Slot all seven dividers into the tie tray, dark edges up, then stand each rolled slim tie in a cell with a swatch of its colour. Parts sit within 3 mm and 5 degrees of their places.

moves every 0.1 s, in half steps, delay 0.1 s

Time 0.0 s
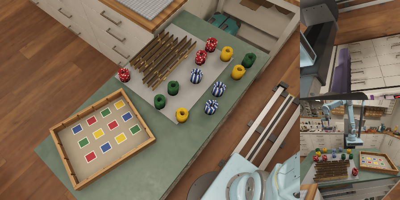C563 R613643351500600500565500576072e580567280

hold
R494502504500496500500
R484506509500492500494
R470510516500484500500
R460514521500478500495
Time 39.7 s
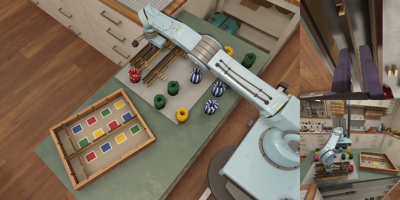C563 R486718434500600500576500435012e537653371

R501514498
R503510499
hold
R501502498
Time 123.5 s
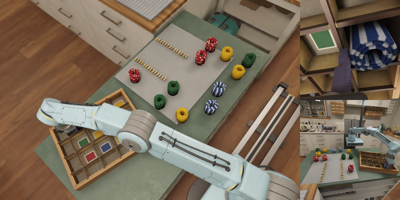C563 R405713323500600500446500584062e481645299

hold
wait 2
R501496496
R502490494
R501478496
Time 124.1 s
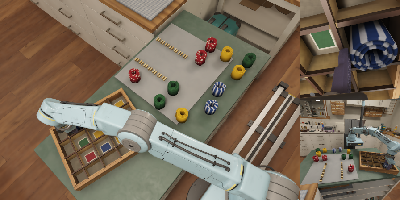C563 R405713322500600500446500584062e482643299

R502468501
R510462512500504500500
R524464526500510500504
R543478549500518500500
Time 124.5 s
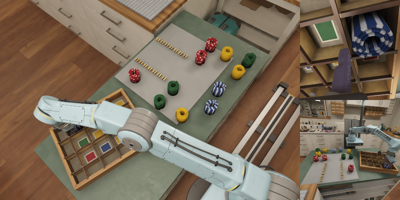C563 R407706324500600500448499585062e484637300

R557492565500522500500e542454546
R563498569500524500500
R567500571500526500500
R565500570500526500500
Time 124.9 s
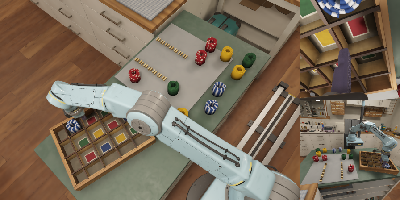C563 R420704338500600501463499593066e494628310

R564498574500526500500
R564498572500524500503
R567500571500524500500
R565500570500526500500
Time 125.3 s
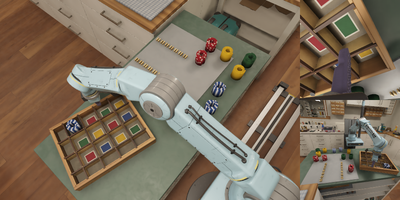C563 R434704354500600501482499598068e503623318

R563498569500526500496
R564500572501526498500
R563502571501526498500
R561502569500524500500
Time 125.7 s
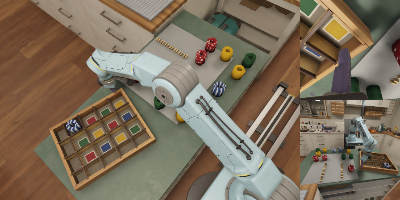C563 R449704370500600501502499600065e510621325

R564502567500524500500
R555504558500520500500
R539508543500516500500
R521516523500510500504
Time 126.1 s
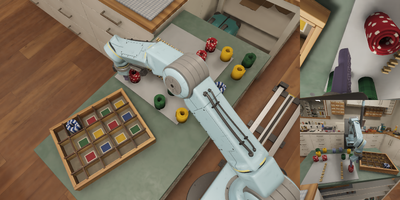C563 R461704383500600501519499598065e516622331

R509524510
R501516503
R500506500500500500497
hold
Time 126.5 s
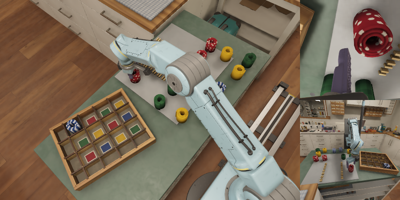C563 R463708385500600500522499598069e516624332

R498500499
hold
hold
hold
R502510501
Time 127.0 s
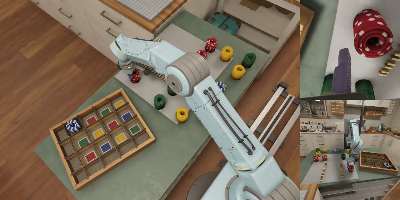C563 R463708385500600500522500598066e516624332

R502518501
R501522503
R500522504
R502518505
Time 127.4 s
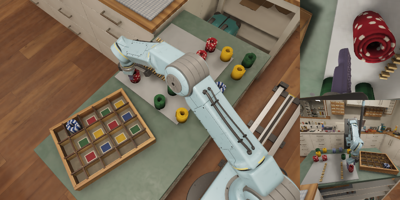C563 R463712385500600500522500598066e516627333

R502512505
hold
hold
R500500500500500500483
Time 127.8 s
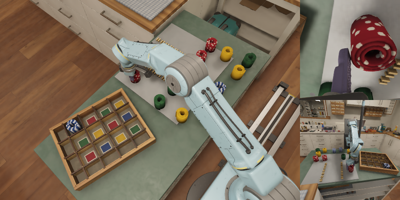C563 R464714386500600500522500598066e516628334

hold
hold
hold
hold
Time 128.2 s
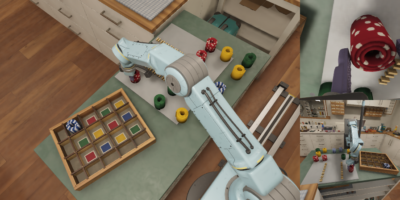C563 R464714386500600500522500598053e516628334

hold
R500500500500500500494
hold
hold
hold
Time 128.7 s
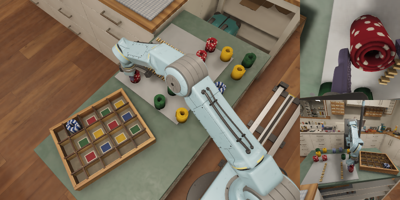C563 R464714386500600500522500598053e516628334

hold
R500482500
R498462499
R500440500
R498428499
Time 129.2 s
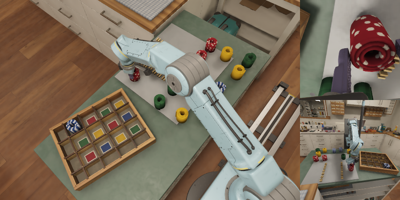C563 R463706386500600500522500598053e516624332

R489428489
R476440474
R458466452
R445488436e475490471
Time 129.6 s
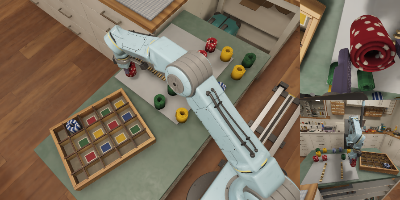C563 R458694381500600501522499598053e515618327

R436500426
R436500426
R434500425
R434502425
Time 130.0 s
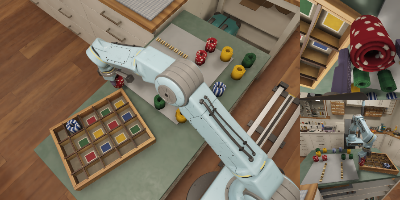C563 R444694364500600500522499598053e507617319

R436502426
R438500427
R436498426
R436498426
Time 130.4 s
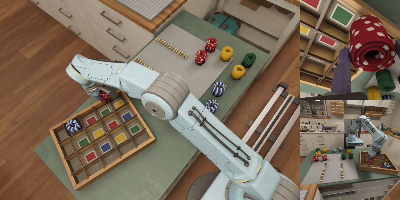C563 R430694348500600500522499598053e499620311

R438500427
R441506430
R455530449
R473554470
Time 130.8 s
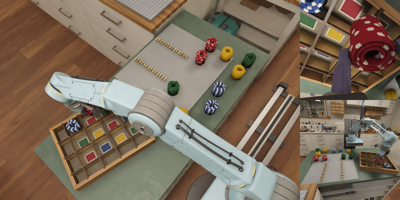C563 R418696333500600501522499598053e491625303

R486564486
R496562494
R498550499
R499536502
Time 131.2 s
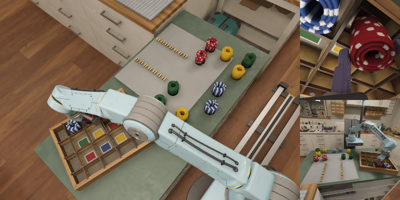C563 R416710332500600500522500598053e488632303

R500518500
hold
hold
hold
R499502502
